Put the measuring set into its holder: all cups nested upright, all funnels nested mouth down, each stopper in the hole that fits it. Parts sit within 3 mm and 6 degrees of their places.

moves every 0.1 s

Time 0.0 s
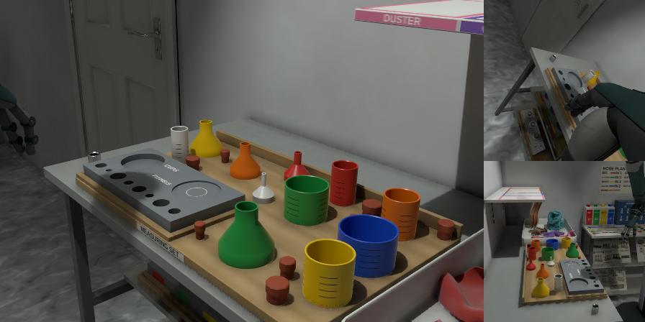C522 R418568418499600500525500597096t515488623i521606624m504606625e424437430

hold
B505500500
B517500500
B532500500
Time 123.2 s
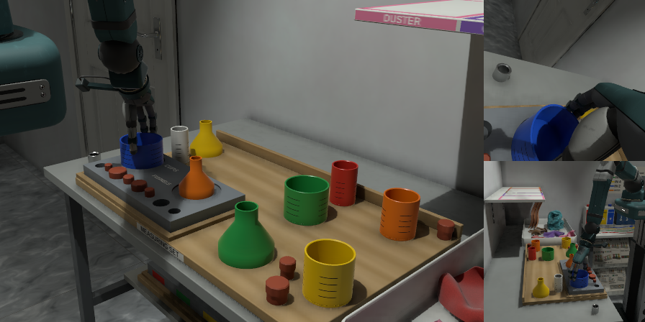C522 R449594514502600499512501599087t515495625i521597626m504597626e443459453

R500502500
R500502500
R500501500500500500500
hold
R501500499
hold
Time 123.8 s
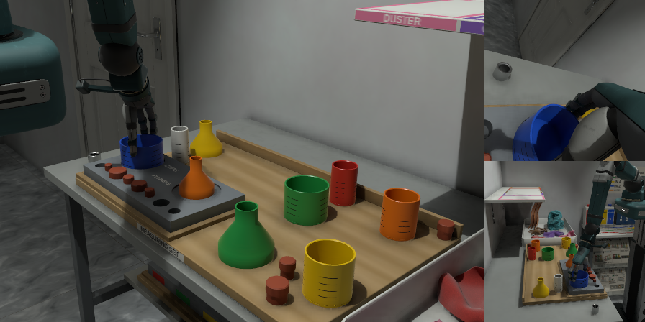C522 R449595514502600499512501599087t515495625i521597626m504597626e443460453

hold
R500500500
Rt500509501i500494501m500496500
Rt500503500i500498500m500499500
Rt500499500i500501500m500501500
Rt500497500i500503500m500503500
Rt500496499i500504500m500505500
Rt500496499i500506499m500509500
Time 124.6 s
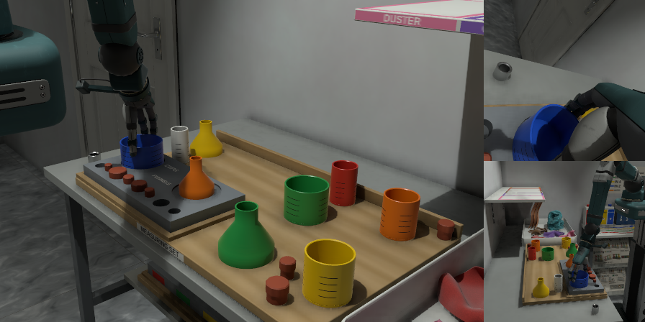C522 R449595514502600499512501599094t515491624i521601626m504600626e443460453

Rt500496499m500507500
hold
hold
hold
hold
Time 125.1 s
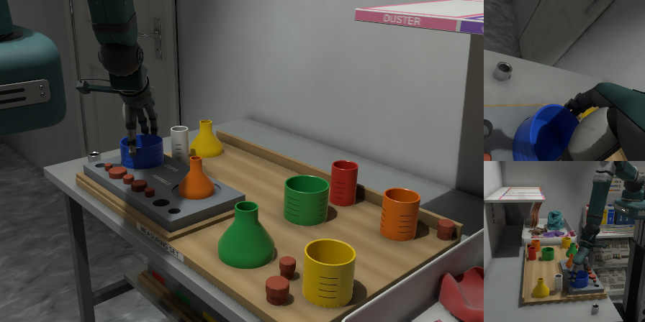C522 R449595514502600499512501599096t515488623i521605624m504607626e443460453

R500496500
R500492500
R501488501
R501486501
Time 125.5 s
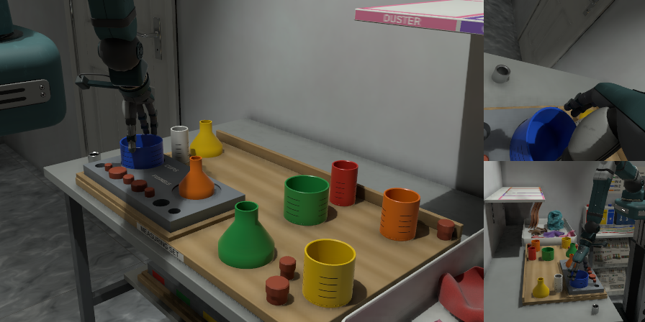C522 R449592514502600499512501599096t515488623i521605624m504607626e443457452

R501488500
R501492499
R500495499
R500498500
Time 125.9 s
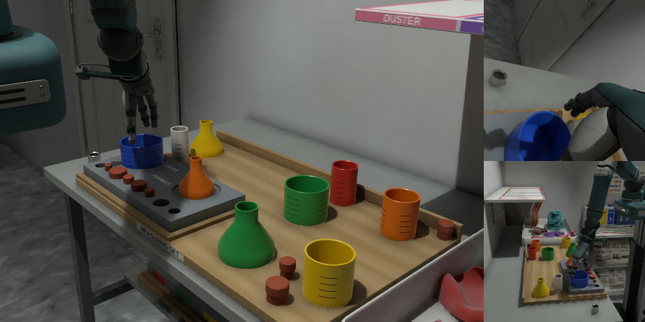C522 R449588514502600499512501599096t515488623i521605624m504607626e443454451

hold
hold
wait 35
R504497498500501500500t500504501i500497501m500496499
R508493495500502500500
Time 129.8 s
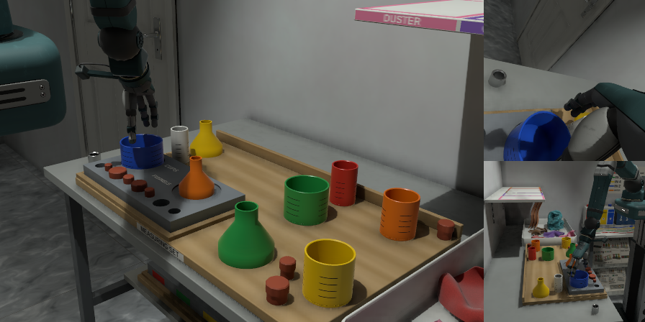C522 R450588514502600499512501599096t515489623i521605624m504606626e443454450

R513490492500503500500m500497500
R518488489500504500500
R524490485500506500500
R530494482500507500500
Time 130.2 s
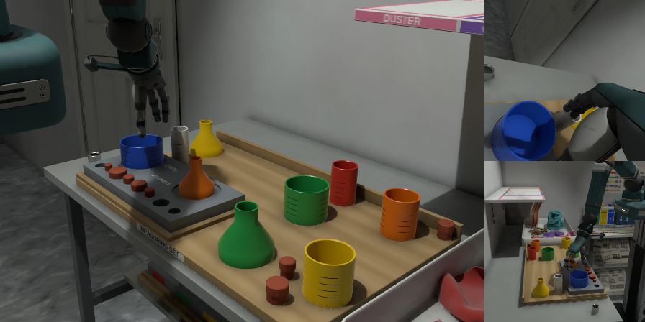C522 R458583509501600499519500598096t515492624i521602625m504603625e447449447

R534498480500508500500
R536500480500509500500
R536501480500509500500
R536502480500509500500
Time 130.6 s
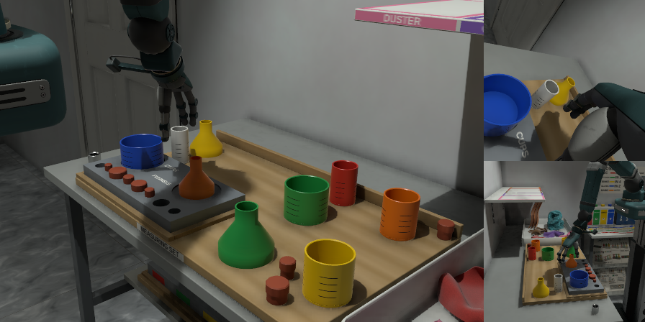C522 R472583501501600499531500595096t515492624i521602625m504603625e456447444

R534502478500509500500
R533501478500509500500
R533500478500509500500
R534500478500509500500
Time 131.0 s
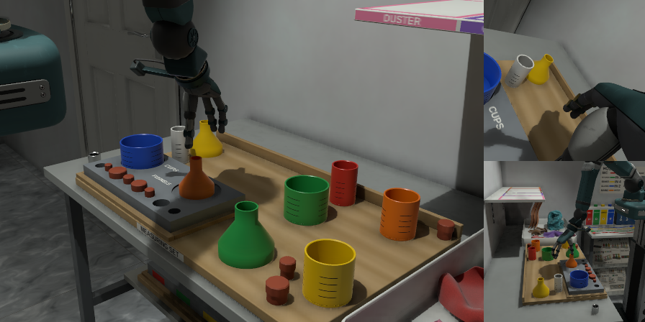C522 R486583492500600500544500590096t515492624i521602625m504603625e464447440

R534500479500509500500
R534500480500509500500
R535499480500509500500
R535499479500509500500
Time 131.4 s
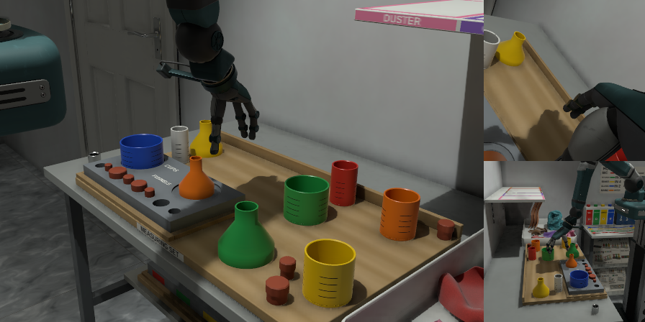C522 R501583484500600500556500583096t515492624i521602625m504603625e472447435

R535500479500509500500
R535502478500509500500
R535505478500508500500
R535507478500508499500
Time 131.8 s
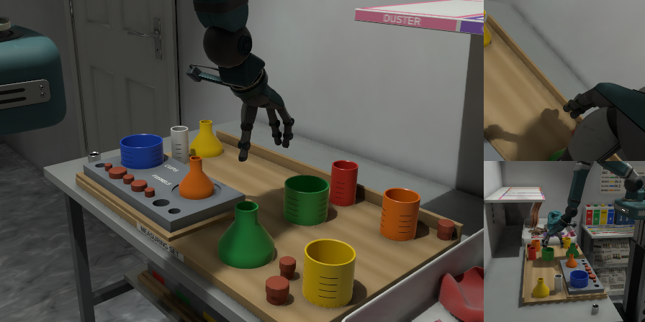C522 R516584475499600500566500575096t515492624i521602625m504603625e480448430

R535507478500508499500
R533507479500508500500
R529512482500507500500
R523518486500505500500
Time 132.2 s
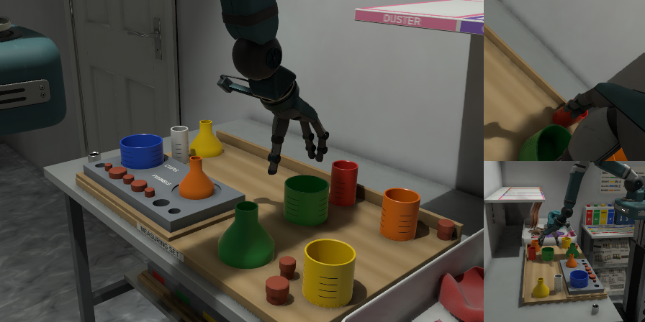C522 R529588467499600500575500567096t515492624i521602625m504603625e488452426

R515520492
R508519496500501499500
R503516498
R501511499
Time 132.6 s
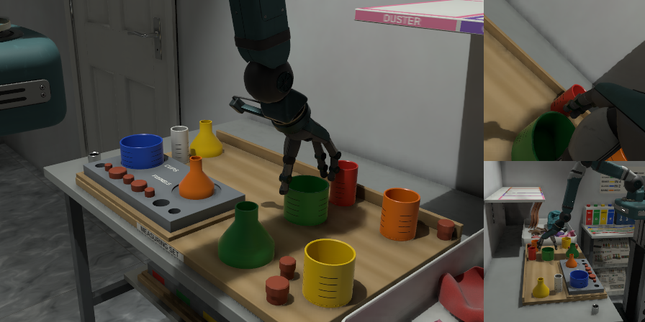C522 R533596465500600500576500565096t515492624i521602625m504603625e492460426

R500506499500500500500
hold
hold
hold
Rt500506500i500494500m500496500
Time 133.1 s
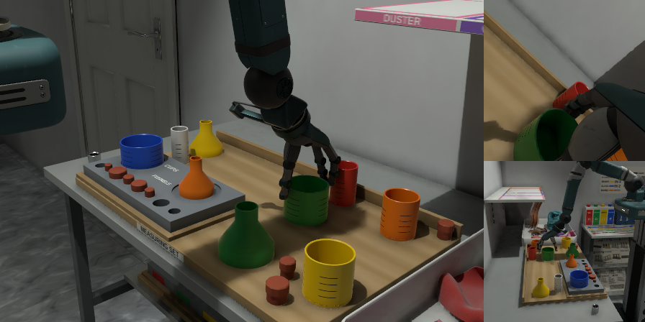C522 R533598465500600500576500565096t515492624i521602625m504603625e493461426

R500499500
Rt500506500m500495500
Rt500506500i500496500m500495500
Rt499506500i500495500m500495500
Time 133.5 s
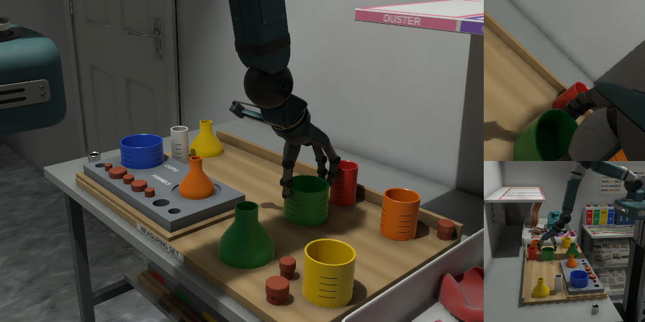C522 R533598465500600500576500565082t516499624i521596625m504597625e493461426

Rt500506500i500495500m500495500
Rt500501500i499500500m500495500
Ri500501500m500495500
Rt500506501i500496501m500499500
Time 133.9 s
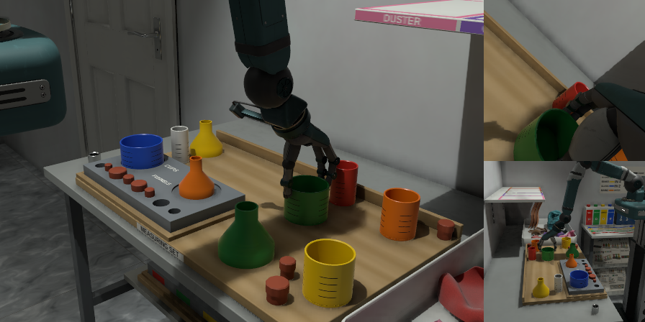C522 R533598465500600500576500565078t515501624i521594625m504593625e493461426

Rt500512501i500493501m500499500
Rt500517501i500490501m500497500
Rt500516500m500496500
hold
Ri499490500m501495500
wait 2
R500494499
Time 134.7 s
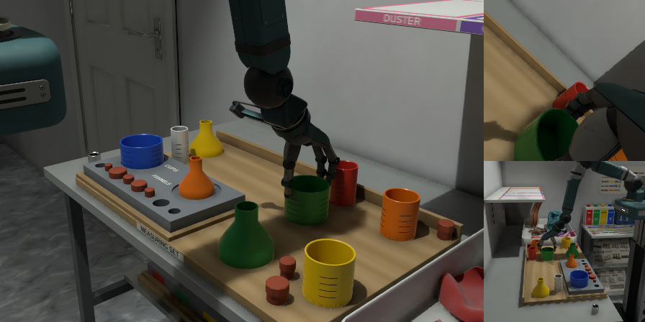C522 R533598465500600500576500565075t515503625i521593625m504593626e493461426

R500488499
R500481499
R500476500
R500470500
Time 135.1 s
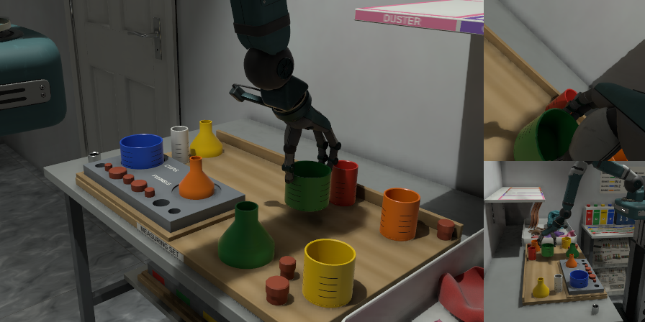C522 R533589465500600500576500565075t515503625i521593625m504593626e490455424

R499467500
R494466502500499500500
R488468506500497500500
R481475511500496500500
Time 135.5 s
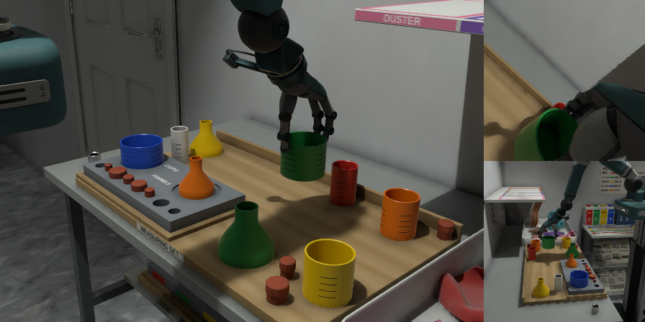C522 R531576466500600500575499566075t515503625i521593625m504593626e484443421

R475483515500494501500
R472490517500493501500
R471496518500493500500
R470499519500492500500
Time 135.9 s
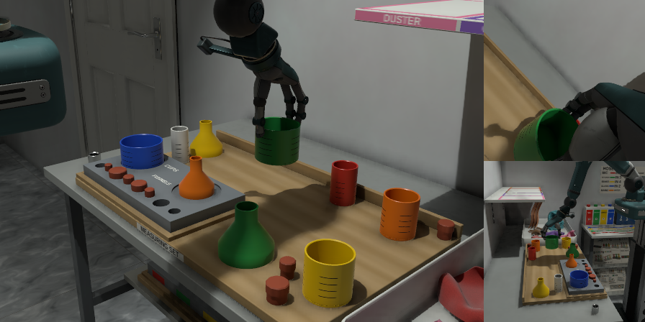C522 R520571472500600500569500573075t515503625i521593625m504593626e477438423

R469500520500492501500
R468499520500493501500
R468498520500492500500
R468499520500492500500
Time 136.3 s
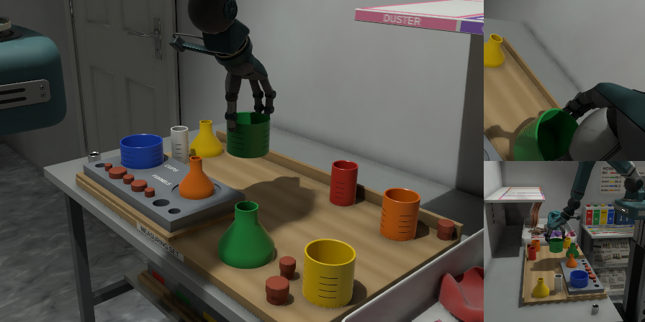C522 R505571481500600500558500581075t515503625i521593625m504593626e471437427

R467500520500492501500
R467501519500493501500
R468500518501492500500
R468500518501492500500
